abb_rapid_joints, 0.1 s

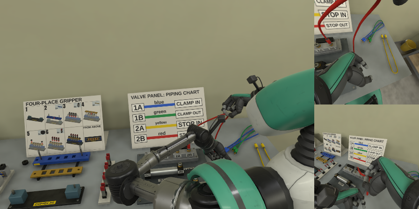R joints 36 30 -12 123 51 -87 60, 486 -99 1156, 6 66 -74, 100 -9 1, 0, tips 17 36 107, 19 52 108, 7 44 66, -10 42 59, -22 41 53. L joints 73 35 -82 107 78 -55 73, 400 -78 995, -48 -53 -70, -88 27 40, 13, tips 15 -27 125, 15 -67 126, 6 -43 74, -10 -40 66, -22 -39 59. Torso joints 325. Base. Camera -272 415 1673, 85 -26 -45, -32 -95 -6
T_ROB_R: MoveAbsJ [36.1,30.4,-12.5,123.5,50.9,-86.7,60.0], vmax, fine, tool0;
T_ROB_R: g_MoveTo 0.0;
T_ROB_R: Set_thumb [17.3,36.4,107.2];
T_ROB_R: Set_index [19.2,52.2,108.4];
T_ROB_R: Set_middle [6.6,44.3,66.0];
T_ROB_R: Set_ring [-10.0,42.1,58.8];
T_ROB_R: Set_little [-21.7,41.2,53.4];
T_ROB_L: MoveAbsJ [73.2,35.2,-81.9,107.2,77.6,-54.7,73.2], vmax, fine, tool0;
T_ROB_L: g_MoveTo 12.9;
T_ROB_L: Set_thumb [15.2,-27.0,124.5];
T_ROB_L: Set_index [14.8,-66.8,125.7];
T_ROB_L: Set_middle [6.2,-43.0,73.7];
T_ROB_L: Set_ring [-9.5,-40.0,65.6];
T_ROB_L: Set_little [-21.5,-39.0,59.3];
Set_torso [325.1];
Set_base [0.0,0.0,0.0];

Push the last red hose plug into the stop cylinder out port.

T_ROB_R: MoveAbsJ [36.1,30.4,-12.4,123.5,50.9,-86.6,60.0], vmax, fine, tool0;
T_ROB_R: Set_thumb [18.3,41.4,104.3];
T_ROB_R: Set_index [19.9,48.1,106.3];
T_ROB_R: Set_middle [6.6,44.2,65.3];
T_ROB_R: Set_ring [-10.3,42.2,58.2];
T_ROB_R: Set_little [-21.3,40.7,52.7];
T_ROB_L: MoveAbsJ [72.0,31.8,-80.6,94.2,84.5,-55.8,62.8], vmax, fine, tool0;
T_ROB_L: g_MoveTo 13.3;
T_ROB_L: Set_thumb [15.2,-26.8,124.5];
T_ROB_L: Set_index [14.7,-66.5,125.6];
T_ROB_L: Set_middle [6.3,-43.2,73.6];
T_ROB_L: Set_ring [-9.6,-39.9,65.6];
T_ROB_L: Set_little [-21.1,-39.1,58.8];
